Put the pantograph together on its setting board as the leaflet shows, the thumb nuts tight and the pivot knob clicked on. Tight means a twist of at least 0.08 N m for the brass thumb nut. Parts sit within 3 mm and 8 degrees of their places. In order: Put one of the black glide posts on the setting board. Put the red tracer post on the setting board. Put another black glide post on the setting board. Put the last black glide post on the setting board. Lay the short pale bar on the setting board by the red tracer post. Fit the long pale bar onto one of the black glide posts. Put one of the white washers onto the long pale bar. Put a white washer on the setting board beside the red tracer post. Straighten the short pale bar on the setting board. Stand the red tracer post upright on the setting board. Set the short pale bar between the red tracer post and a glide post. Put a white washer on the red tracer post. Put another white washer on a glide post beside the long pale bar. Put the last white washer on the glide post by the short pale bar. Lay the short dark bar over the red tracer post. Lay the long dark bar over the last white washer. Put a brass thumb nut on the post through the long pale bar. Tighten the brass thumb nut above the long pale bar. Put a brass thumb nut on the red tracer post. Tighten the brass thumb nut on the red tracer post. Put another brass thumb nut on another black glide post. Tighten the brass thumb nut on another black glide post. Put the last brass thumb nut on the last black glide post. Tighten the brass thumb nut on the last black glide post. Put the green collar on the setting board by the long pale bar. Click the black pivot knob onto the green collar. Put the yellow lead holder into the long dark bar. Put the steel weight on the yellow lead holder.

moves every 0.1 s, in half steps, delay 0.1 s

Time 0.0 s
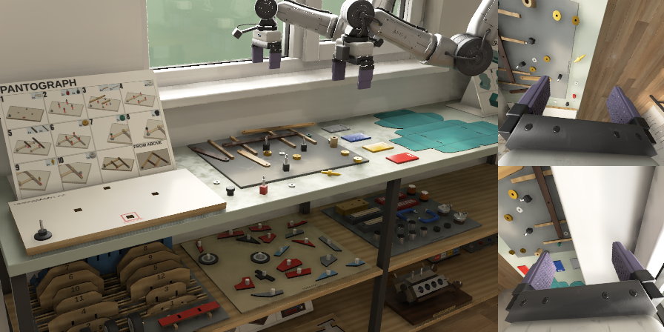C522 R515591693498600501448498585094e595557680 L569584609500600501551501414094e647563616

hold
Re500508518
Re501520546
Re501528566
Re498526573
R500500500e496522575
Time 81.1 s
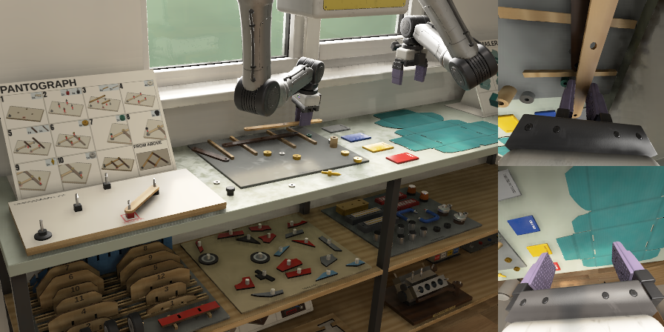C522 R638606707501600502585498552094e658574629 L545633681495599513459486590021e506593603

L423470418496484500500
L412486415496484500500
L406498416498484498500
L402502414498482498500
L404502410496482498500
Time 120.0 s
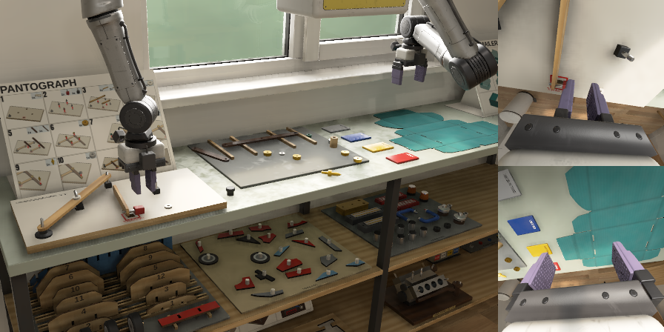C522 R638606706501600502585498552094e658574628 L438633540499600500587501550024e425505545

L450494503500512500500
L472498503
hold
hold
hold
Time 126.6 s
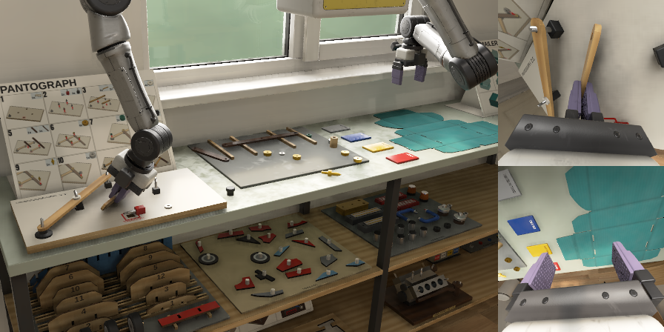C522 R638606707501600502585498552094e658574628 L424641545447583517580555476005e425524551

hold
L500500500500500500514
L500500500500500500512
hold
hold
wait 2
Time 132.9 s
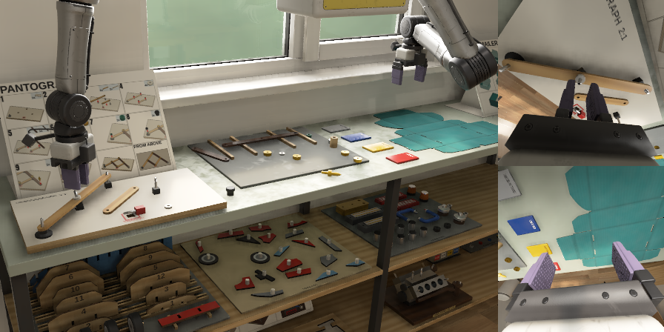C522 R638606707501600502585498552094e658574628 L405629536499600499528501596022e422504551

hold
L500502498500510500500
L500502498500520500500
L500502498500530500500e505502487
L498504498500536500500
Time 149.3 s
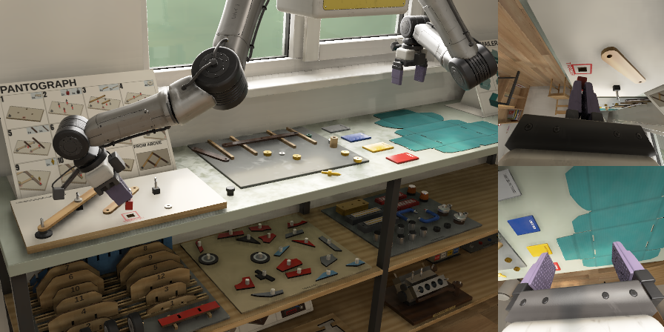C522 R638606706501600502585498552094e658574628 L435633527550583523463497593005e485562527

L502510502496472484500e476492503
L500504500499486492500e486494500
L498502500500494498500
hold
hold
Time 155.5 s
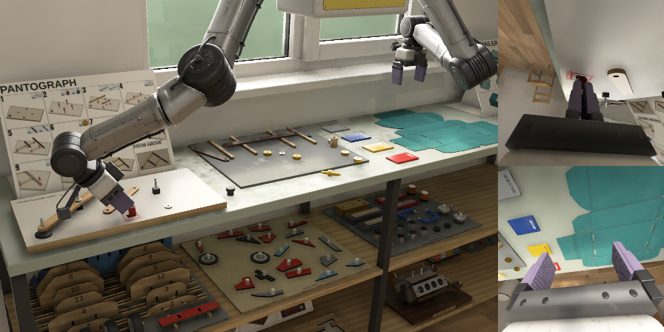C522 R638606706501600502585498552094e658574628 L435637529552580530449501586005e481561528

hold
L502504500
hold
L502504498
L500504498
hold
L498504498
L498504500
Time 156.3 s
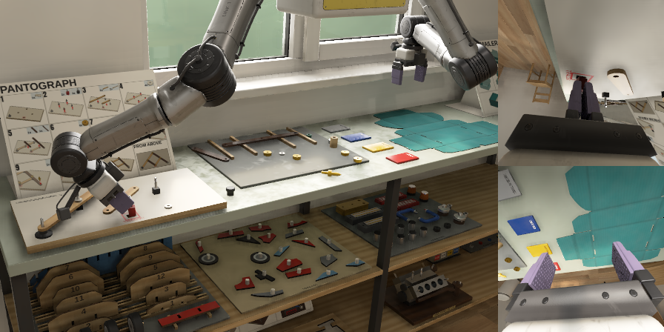C522 R638606707501600502585498552094e658574628 L435637529552580530449501586005e480561528

hold
L498504502
L498504504
L501504506
L502504504
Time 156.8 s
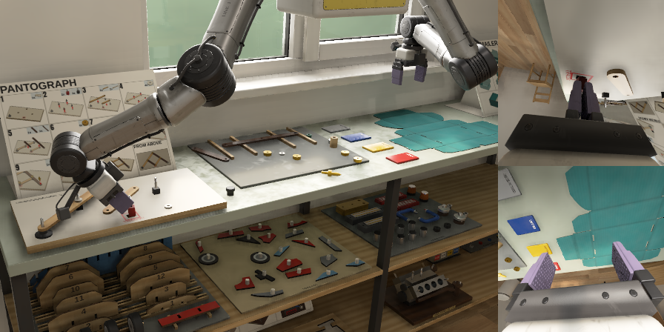C522 R638606706501600502585498552094e658574629 L435637529552580530449501586005e481561528

L505504506
hold
L506506503
L508506501
L508506499
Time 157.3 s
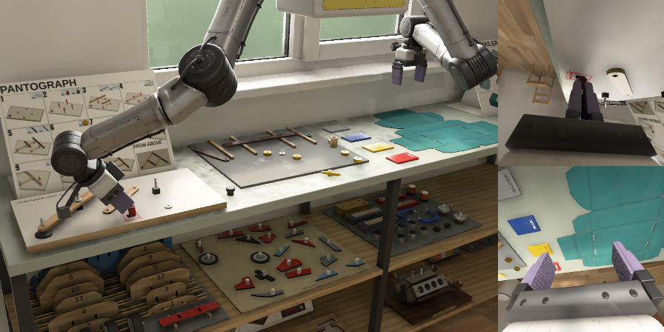C522 R637606706501600502585498552094e658574628 L435637529552580530449501586005e482561528

hold
L510506497
L508506495
L507506493
L505506493
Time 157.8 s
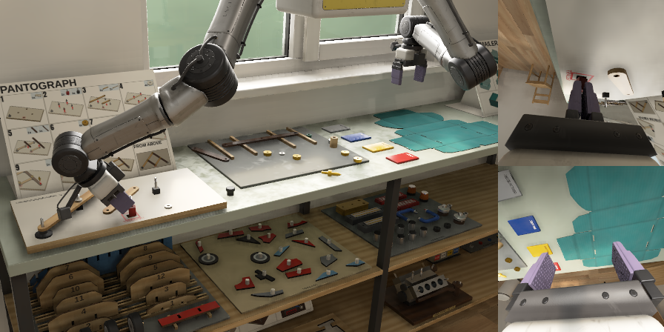C522 R637606707501600502585498552094e658574628 L435637528551580531449500586005e481561527

L503506494
L500506496
L504504496
L506504497
hold
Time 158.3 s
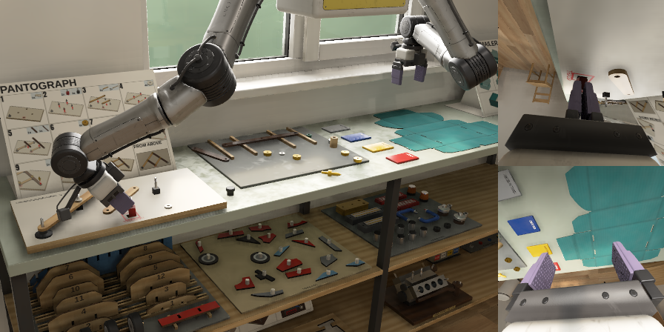C522 R637606707501600502585498552094e658574628 L436637528552580531449500586005e481561527

hold
L504506500498498498500
L502506500
L500506500
L498506500
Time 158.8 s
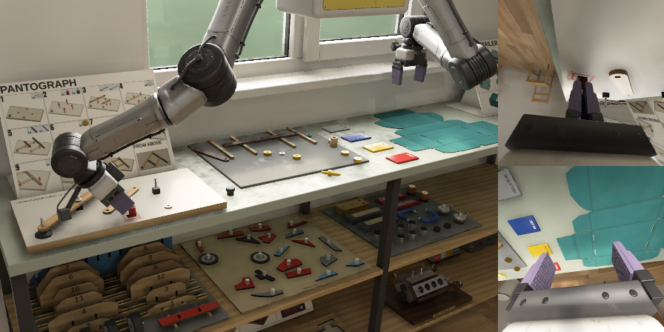C522 R637606707501600502585498552094e658574628 L436638528552580531448501585005e481561528

L500506502
L502504502
hold
L502504502500500502500
hold
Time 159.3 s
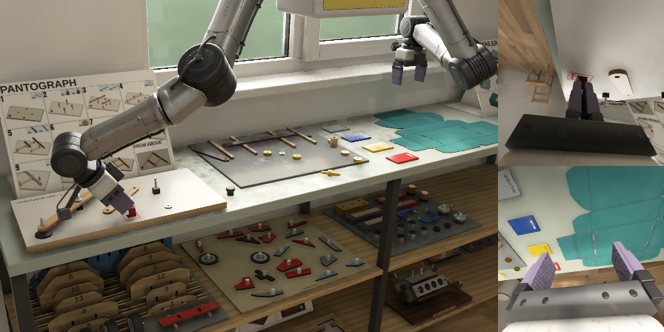C522 R637606706501600502585498552094e658574628 L435637528552580530448501586005e481561528

L500506502
L496506504
L497506506
L499504506
L500504504500502502500
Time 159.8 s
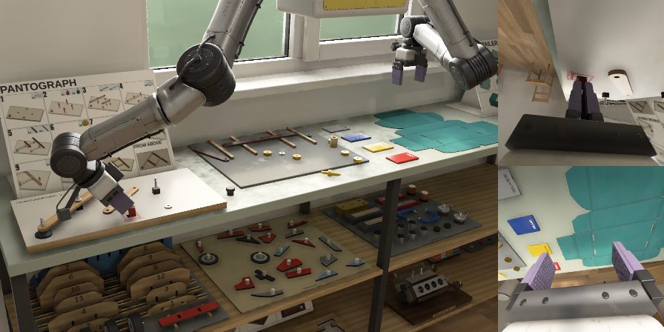C522 R638606706501600502585498552094e658574629 L435637528552580530448501586005e480561528

L502504502500502502500
L502506502500502502500
L502506502500502500500
L502504502500502500500
L501504506
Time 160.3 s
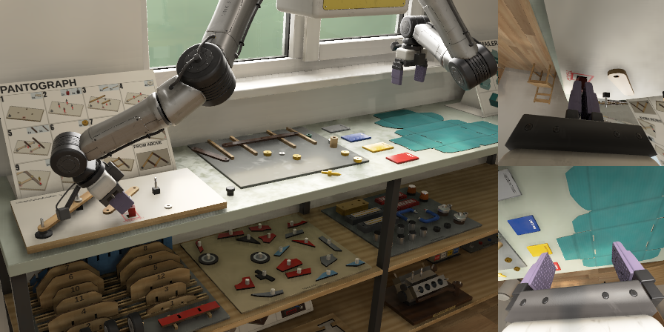C522 R637606706501600502585498552094e658574628 L435637528553580530450501587005e480561528

L501506508
L501506510
hold
L503506512
hold
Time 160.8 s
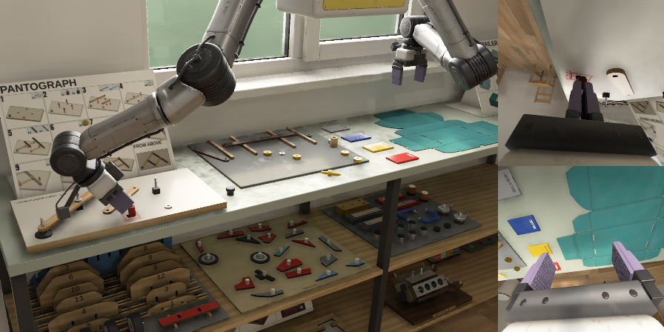C522 R637606706501600502585498552094e658574628 L435637529553580529450501587005e481561528

L505506510
L507506507
L508506503
L508506501500500500500
L508506501
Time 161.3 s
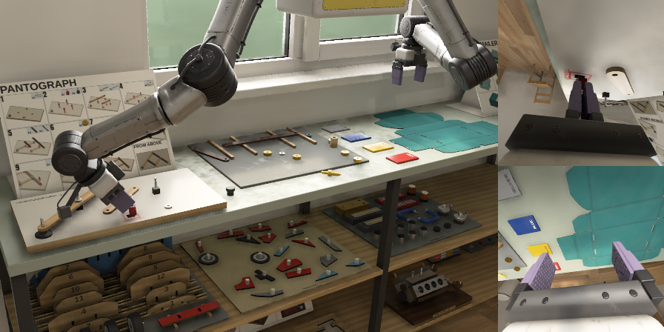C522 R637606706501600502585498552094e658574628 L436637529552580529450501587005e482561527

L510506497
L508506495
L507506493
L505506493
L505506491
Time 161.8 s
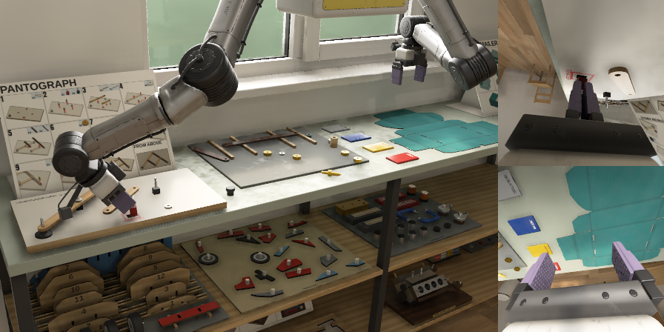C522 R637606707501600502585498552094e658574628 L436638529552580530450500587005e482561527

L503506490
hold
L501504492
L504504498
L504504500
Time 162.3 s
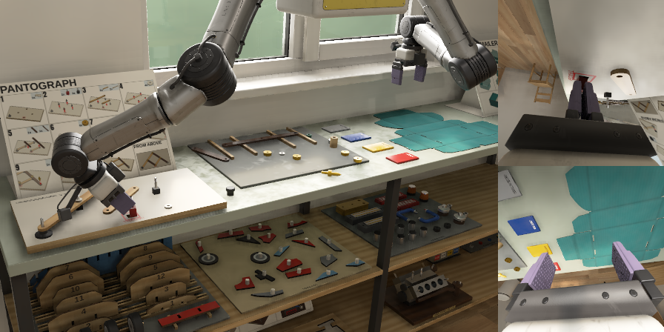C522 R637606707501600502585498552094e658574628 L436637528553580530450501587005e481561527

L502506502498498500500
L502506502500496500500
hold
L502506500
L498506500
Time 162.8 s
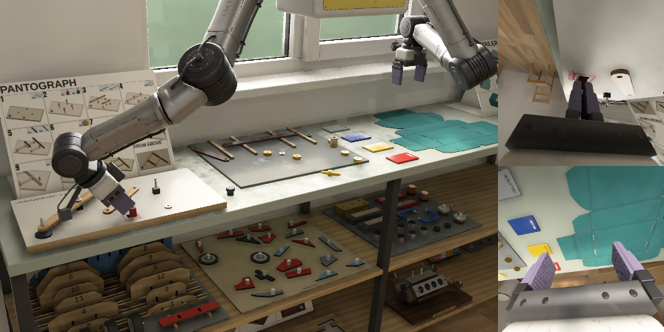C522 R637606706501600502585498552094e658574628 L436638528552580530449501586005e481561527

L496506500
hold
L500504500
L502504502
hold
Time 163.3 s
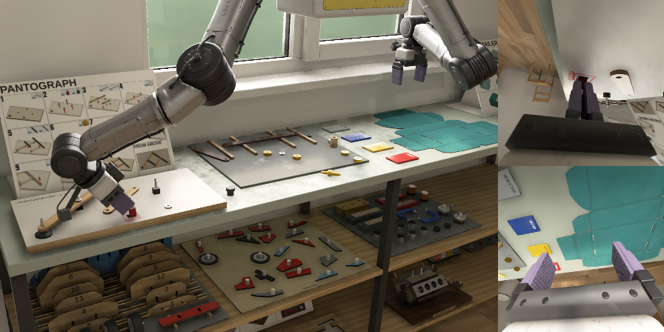C522 R637606706501600502585498552094e658574628 L436638528552580530449501586005e481561527

hold
hold
L500506500
L496506500
L494504503
L496504500
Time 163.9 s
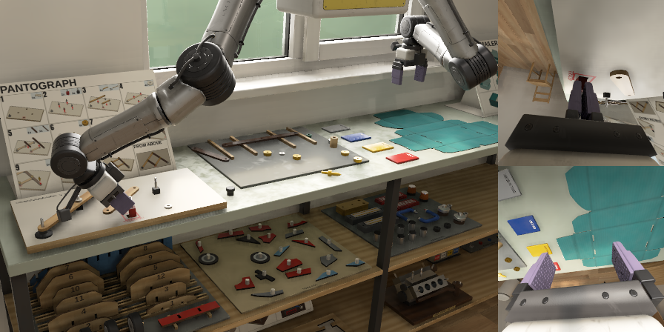C522 R638606706501600502585498552094e658574629 L436638528553579530449501586005e480561527

L500504500
L502504500
hold
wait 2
L498506502
L496506502
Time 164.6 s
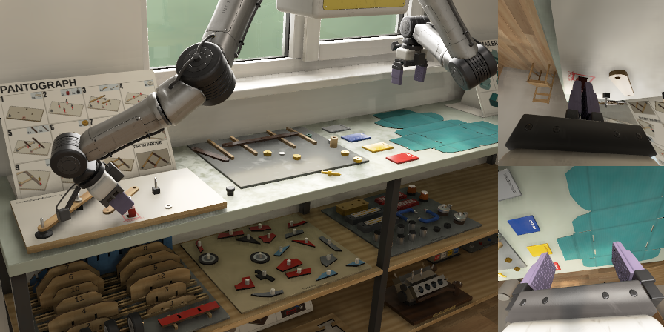C522 R638606706501600502585498552094e658574628 L435638528552580530449501586005e480561527

L494504505
L498504502
L502504502
L502504502500500502500
L502506502
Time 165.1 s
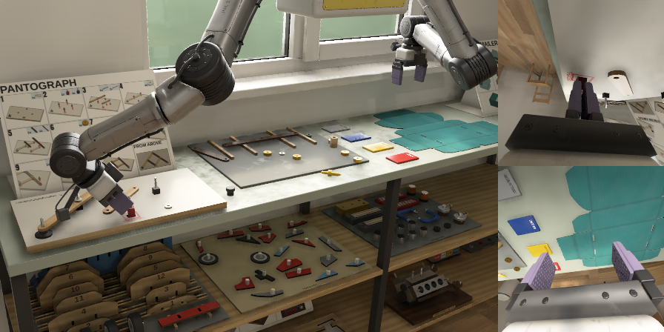C522 R637606706501600502585498552094e658574628 L435638528552580530449501586005e480561527

L502506502500502500500
L500506504
L499506506
L497506508
hold
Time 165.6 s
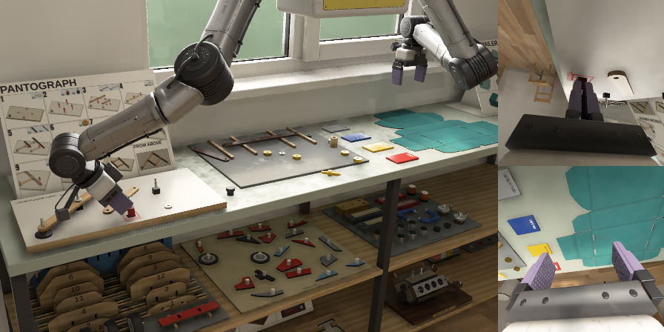C522 R638606706501600502585498552094e658574629 L435638528553579529450502587005e479561528

L495506513
L496506515
L496504517
L496504519
L494506519
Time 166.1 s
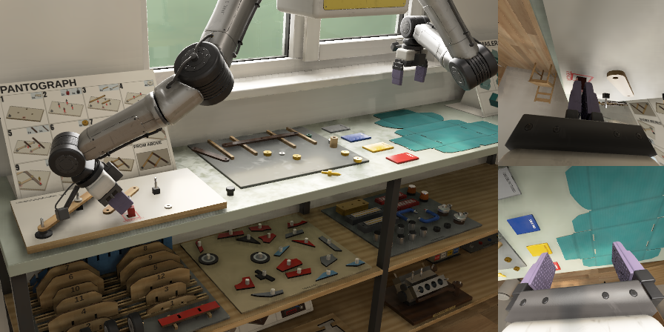C522 R638606706501600501585498552094e658574629 L435638529554580528450503587005e479561528

L496506515502500504500
L497506510502504504500
L499506508504506504500
L500506504504506504500
L502504502502506504500
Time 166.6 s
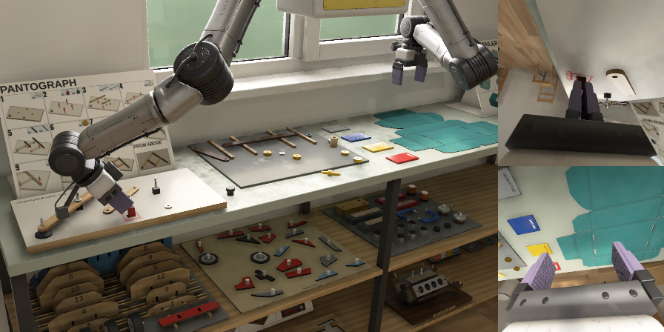C522 R638606706501600502585498552094e658574628 L435638528554580527454502589005e479560527

L502504502
L502504500
L502506500
L502506500
hold
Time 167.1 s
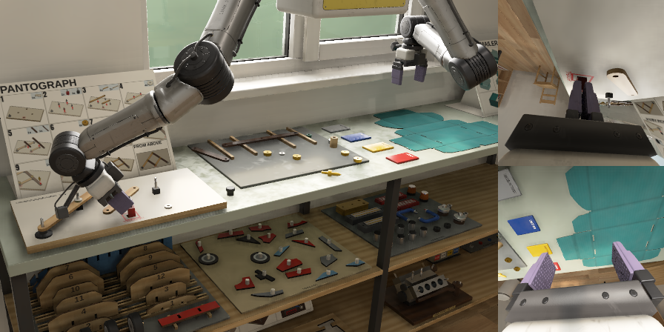C522 R637606706501600502585498552094e658574628 L435638528554580527455501589005e479560527

L504504504
hold
L507506505
hold
L508506503
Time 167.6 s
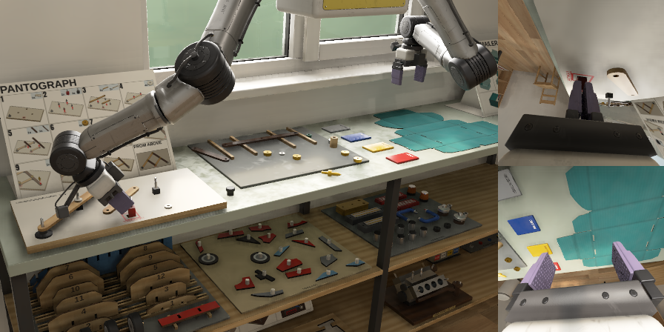C522 R637606706501600502585498552094e658574628 L435638528554580526455501589005e480560527

L511506505
L511506505
L510506503
L508506501
L510506497
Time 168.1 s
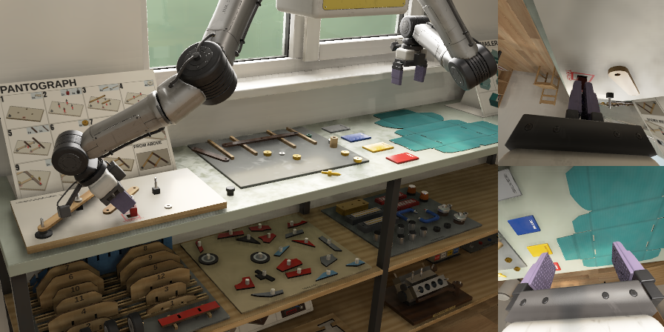C522 R637606706501600502585498552094e658574628 L436638529554580526455501589005e481560526

hold
L510506497
L508506495
L509506493
L507506493
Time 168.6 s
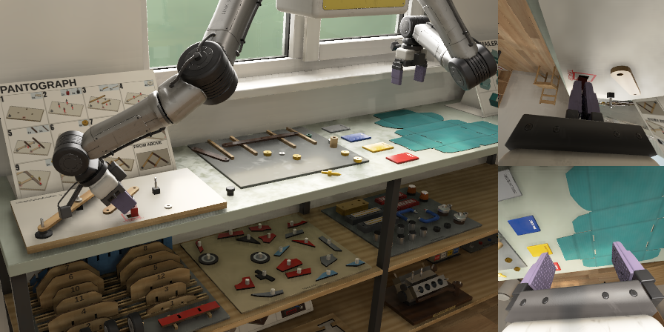C522 R637606707501600502585498552094e658574628 L437638528554580527455500589004e481560526

hold
L506506495
L504506496
hold
L502504496
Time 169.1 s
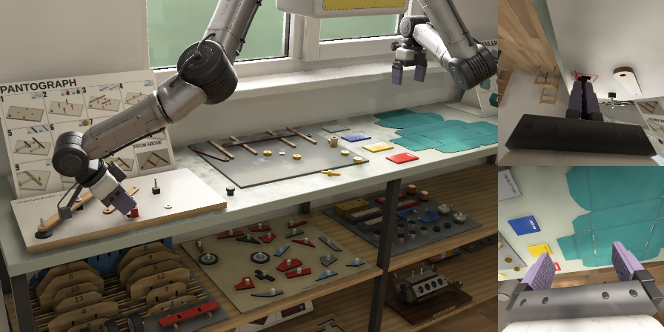C522 R637606707501600502585498552094e658574628 L437638527554580527455501589004e481560526

hold
L500506496
hold
L498504498
hold
L498504500
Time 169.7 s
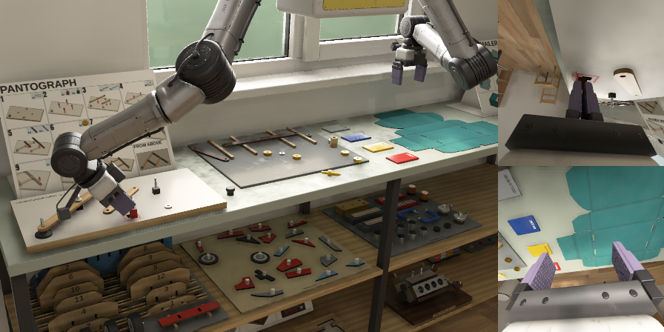C522 R638606707501600502585498552094e658574628 L437638527554580526455501589005e480559526

L496504500
L494504501
hold
L496504502
hold
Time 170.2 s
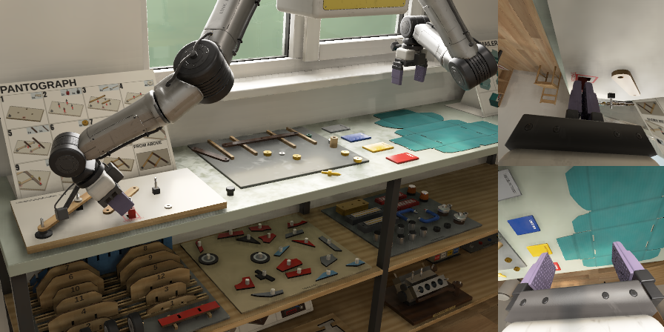C522 R638606706501600502585498552094e658574628 L436638526554580526455501589005e479559527

L496504504
L496504504
L497504506
hold
L499504506
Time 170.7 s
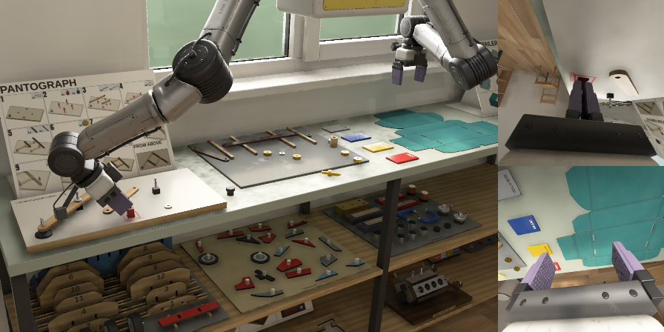C522 R638606706501600502585498552094e658574628 L435638527554580526455501589005e479559527

L499504506
L499506508
L499504508
L499504508
L501504508
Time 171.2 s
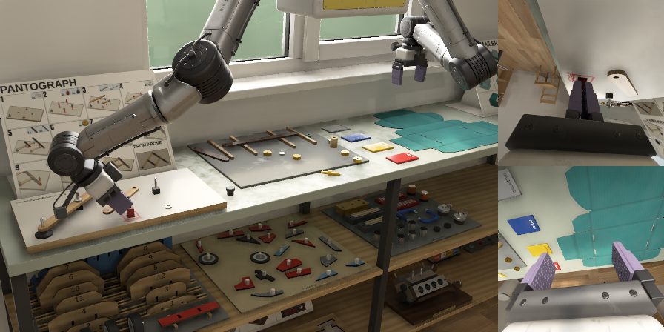C522 R638606706501600502585498552094e658574628 L435638528554580526455501589005e479560527

hold
L500504502
hold
hold
hold
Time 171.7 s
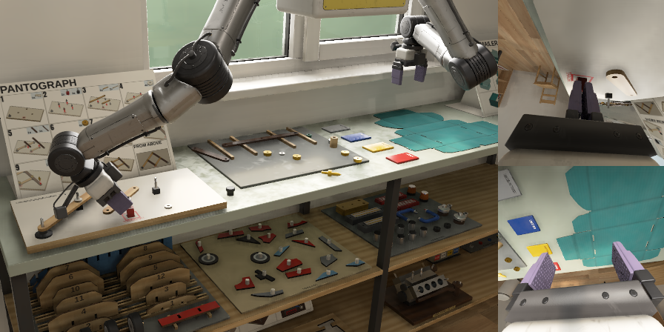C522 R638606706501600502585498552094e658574628 L435638528554580526455501589005e478560527

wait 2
L500506502
L500506504
L500504504
L502504504
L502504502
L502506500
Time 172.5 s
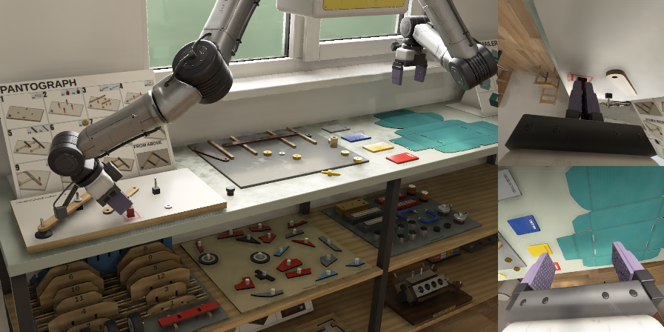C522 R637606706501600502585498552094e658574628 L435638528554580526455501589005e479560527

L500506500
L500504502
L498504502
hold
hold
L496504504
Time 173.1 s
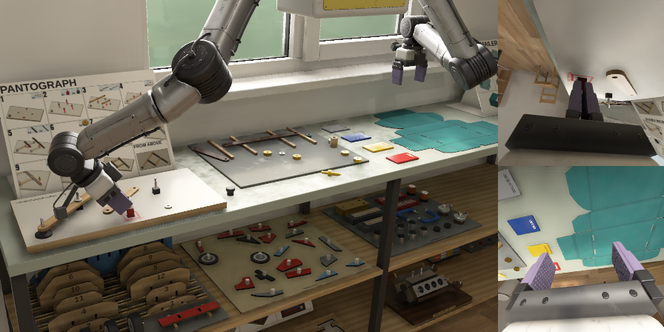C522 R638606706501600502585498552094e658574628 L435638528554580526455501589005e478560527

L499504506
hold
hold
L501504508
L503504508
L503506506
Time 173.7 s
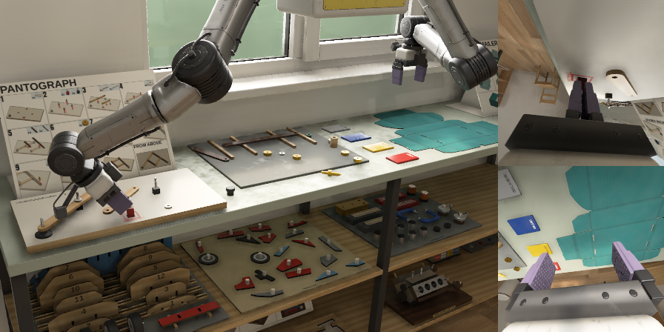C522 R637606706501600502585498552094e658574628 L435638528554580525455502589005e479560527

L505506506
hold
L506506503
L506506501
hold
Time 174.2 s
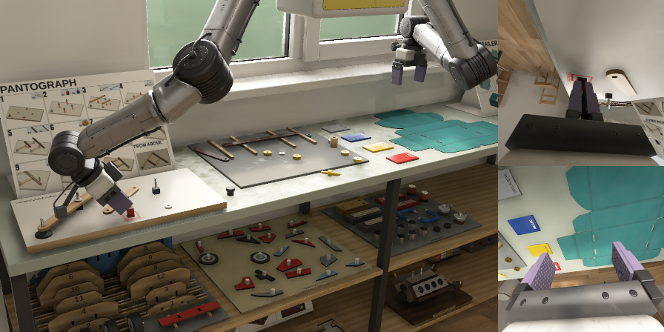C522 R637606706501600502585498552094e658574628 L435638528554580526455501589005e479559527

L506506499
L504506498
hold
hold
L500506496
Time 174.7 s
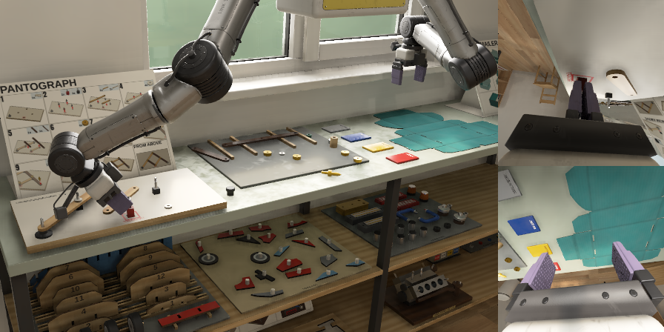C522 R637606707501600502585498552094e658574628 L435638528554580527455500589004e478559527

L500504496
L498504498
L500504498
L502504498
hold
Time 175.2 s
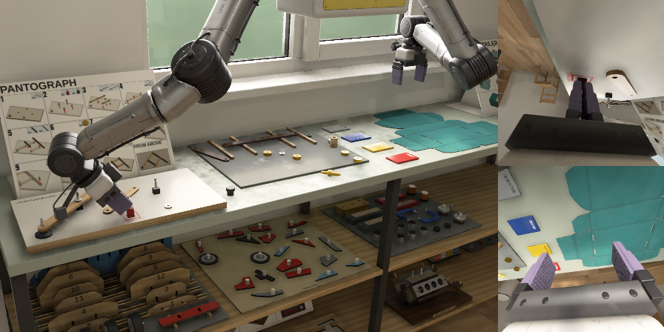C522 R638606707501600502585498552094e658574628 L435638528554580527455501589005e478559527

L502504500498498502500
hold
L500504500500498500500
L498504500
L496504502
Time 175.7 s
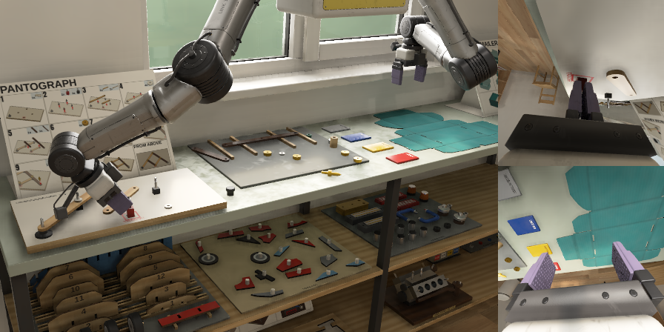C522 R638606707501600502585498552094e658574628 L435638528554580528454501589005e478559527

L496504504
L500504502
hold
hold
hold
